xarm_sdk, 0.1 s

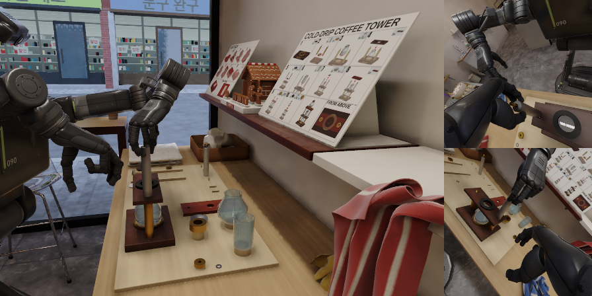R 362 -181 1033, 0 1 -100, 82 57 0, 63, tips 15 8 125, 24 85 126, 6 86 126, -10 40 66, -22 39 59. L 434 -14 1056, 0 0 -100, 54 84 0, 18, tips 15 -29 124, 24 -62 125, 6 -62 125, -10 -42 57, -22 -42 51. Base. Camera 642 -770 1281, 0 96 -27, 100 1 2
right.set_servo_cartesian([362.3, -180.9, 1033.4, 179.8, -0.3, 125.0])
right.set_gripper_position(554)
right.move_thumb(14.7, 8.1, 124.7)
right.move_index(24.0, 85.4, 125.6)
right.move_middle(6.3, 85.8, 125.7)
right.move_ring(-9.7, 39.9, 65.7)
right.move_little(-21.6, 39.2, 59.0)
left.set_servo_cartesian([434.2, -14.0, 1056.1, -179.9, -0.1, 147.4])
left.set_gripper_position(158)
left.move_thumb(14.8, -28.9, 124.3)
left.move_index(23.8, -61.9, 125.2)
left.move_middle(6.4, -61.6, 125.1)
left.move_ring(-9.7, -42.2, 56.6)
left.move_little(-21.9, -41.6, 51.2)
base.move(0.0, 0.0, 0.0)

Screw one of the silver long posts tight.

right.set_servo_cartesian([362.2, -181.1, 1033.3, 179.8, -0.3, 125.0])
right.set_gripper_position(556)
right.move_thumb(14.8, 7.4, 124.7)
right.move_index(24.0, 85.6, 125.6)
right.move_middle(6.3, 85.9, 125.8)
right.move_ring(-9.8, 39.9, 65.8)
right.move_little(-21.3, 39.2, 58.4)
left.set_servo_cartesian([433.6, -13.7, 1056.2, -179.9, -0.2, 125.0])
left.set_gripper_position(27)
left.move_thumb(15.8, -39.5, 121.6)
left.move_index(22.7, -55.6, 123.4)
left.move_middle(6.2, -56.4, 123.0)
left.move_ring(-9.8, -42.4, 56.4)
left.move_little(-21.4, -41.3, 51.4)
base.move(0.0, 0.1, 0.0)
